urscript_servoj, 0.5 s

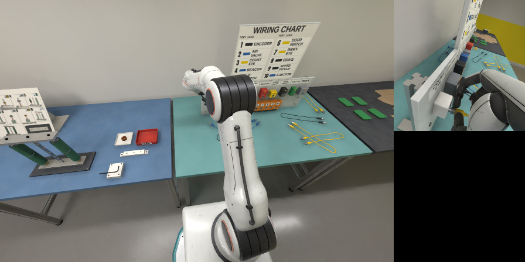R joints -8 34 84 -67 71 111, 766 -58 993, 33 -2 -94, -4 -100 0, 0, tips 24 51 155, 38 79 158, 9 64 89, -14 61 80, -31 59 72. Torso joints 530. Base. Head -8 49. Camera 19 146 1594, 65 -9 -75, -14 -99 0
servoj([-0.1319, 0.5917, 1.4741, -1.1747, 1.2351, 1.9409])
rq_move(255)
set_thumb([0.024, 0.051, 0.155])
set_index([0.038, 0.079, 0.158])
set_middle([0.009, 0.064, 0.089])
set_ring([-0.014, 0.061, 0.080])
set_little([-0.031, 0.059, 0.072])
set_torso([0.530])
set_base([0.000, 0.000, 0.0000])
set_head([-0.1354, 0.8489])

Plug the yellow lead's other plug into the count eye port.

servoj([-0.1338, 0.6108, 1.4421, -1.1731, 1.2423, 1.9268])
set_thumb([0.029, 0.070, 0.145])
set_index([0.030, 0.061, 0.146])
set_ring([-0.014, 0.062, 0.079])
set_little([-0.030, 0.059, 0.072])
set_base([0.000, 0.000, 0.0004])
set_head([-0.1330, 0.8487])
